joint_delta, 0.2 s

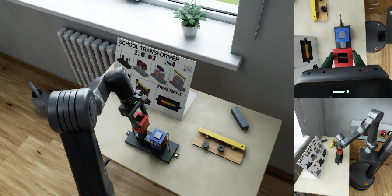R joints -38 31 90 -16 70 129, 477 172 178, 3 -30 -95, -100 -9 0, 58. Torso joints 405. Base. Camera 11 -308 1110, 47 43 -77, 58 -81 -10

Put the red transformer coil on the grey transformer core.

R499504507499489503490
